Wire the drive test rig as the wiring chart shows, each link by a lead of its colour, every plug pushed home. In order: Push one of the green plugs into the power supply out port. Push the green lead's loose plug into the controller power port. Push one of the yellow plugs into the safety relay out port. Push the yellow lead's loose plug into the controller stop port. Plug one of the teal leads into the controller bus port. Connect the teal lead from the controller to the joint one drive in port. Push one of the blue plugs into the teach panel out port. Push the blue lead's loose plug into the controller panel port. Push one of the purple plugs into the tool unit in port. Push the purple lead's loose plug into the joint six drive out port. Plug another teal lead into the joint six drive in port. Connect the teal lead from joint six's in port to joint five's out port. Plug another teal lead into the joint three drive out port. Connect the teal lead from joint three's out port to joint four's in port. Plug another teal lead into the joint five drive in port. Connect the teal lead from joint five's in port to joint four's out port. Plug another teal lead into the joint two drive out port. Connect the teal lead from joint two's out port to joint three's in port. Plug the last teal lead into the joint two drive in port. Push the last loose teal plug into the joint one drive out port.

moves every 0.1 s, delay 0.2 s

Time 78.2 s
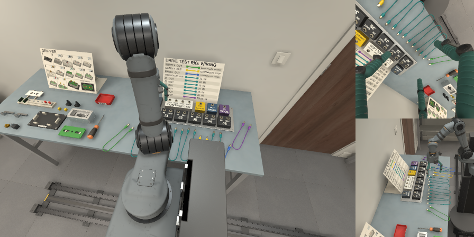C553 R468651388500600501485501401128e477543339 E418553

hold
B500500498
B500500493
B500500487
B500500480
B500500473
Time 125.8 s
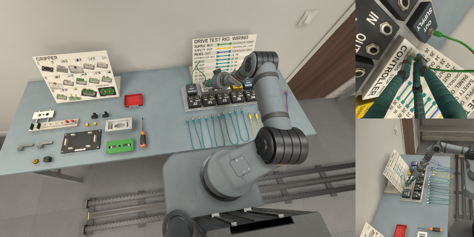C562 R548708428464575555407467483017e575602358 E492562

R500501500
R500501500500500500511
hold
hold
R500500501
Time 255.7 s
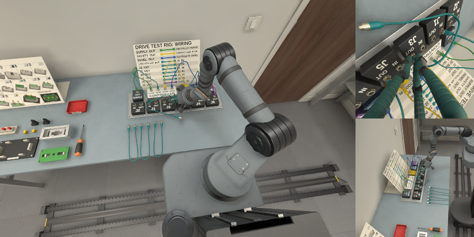C562 R491709395447575539418467453017e536595357 E492562

R501499500
R505493496499500497500
R509484492498499493500
R511472488496498488500
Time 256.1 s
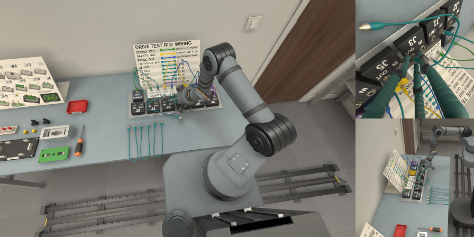C562 R491709395447575539418467453028e535595357 E492562

R510464485494497483503
R506462483493496478503
R502463481492495474500
R497473478491494471500e469471477
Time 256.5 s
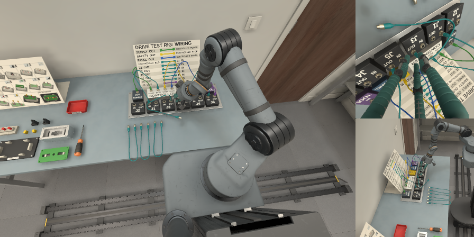C562 R495697390460585534415479452029e533577352 E492562

R492485476491494470500e457490486
R489502479491495468500
R486518479491495468500
R487531482492495469500
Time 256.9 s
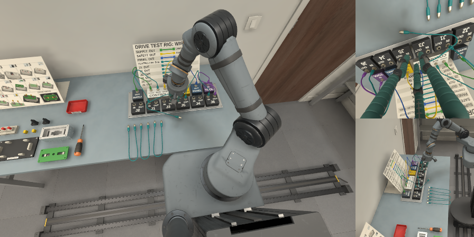C562 R495685381496598520416508445031e521563343 E492562

R490537485492495470500
R495538489494495475500
R498537493495496480500
R502530496497497485500
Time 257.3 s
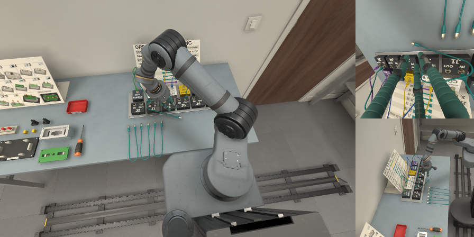C562 R491695373534594509429532438031e490581347 E492562

R503523499498497490500
R503517500499498495500
R502511500500499498500
R501505500500499499500
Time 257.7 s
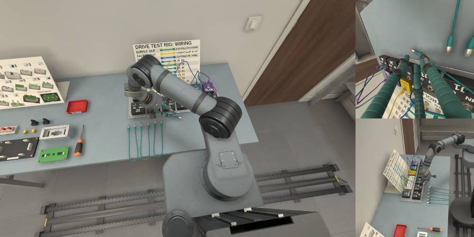C562 R491711371560580504444546431031e474602349 E492562

hold
hold
R506502505495500501500
R512505508489501501500
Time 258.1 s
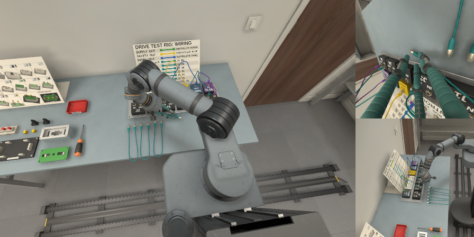C562 R491714371562578504446547430031e472607349 E492562

R513507504486501501500
R511507498487500502500
R509507497493500501500
R507508498
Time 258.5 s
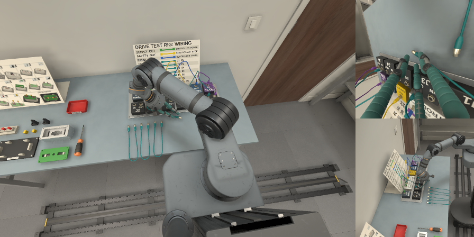C562 R495715372561579493445536425031e476609355 E492562

R504508499
R503506500
R501503500
hold
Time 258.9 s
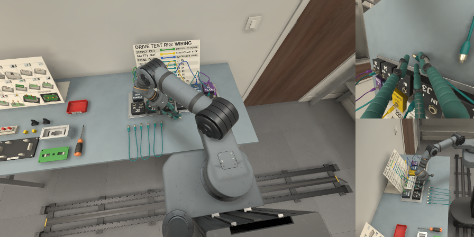C562 R498719372561578488445531423031e478612358 E492562

hold
R500502500
R501504500499500500469
R500504500
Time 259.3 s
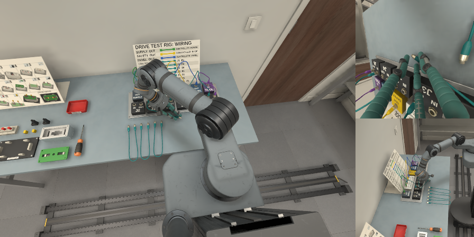C562 R499720372561578488445531423031e478613358 E492562

R499503500
hold
hold
hold
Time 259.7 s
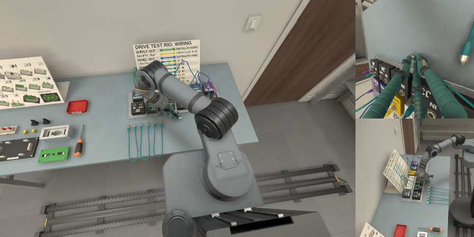C562 R499721372561578487445531423018e478615358 E492562

R501492500502501504500
R503483499504502509500
R509477500506504516500
R515476502508506521500
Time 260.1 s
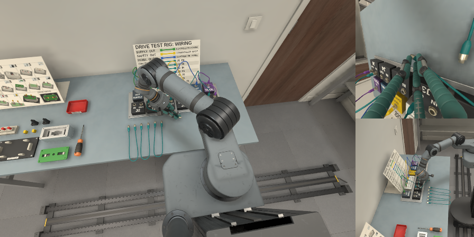C562 R499719372557581489443530424017e480612357 E492562

R521478506509509524500
R524480510510510527500
R526482511510511528500
R527484512510512527500
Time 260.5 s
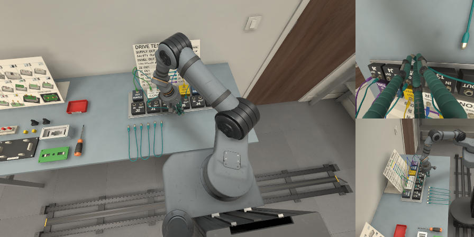C562 R505709374527596498428519433017e499587357 E492562

R523487512509511522500
R518491511507509516500
R512494509506508512500
R511494509506508512500e528497507
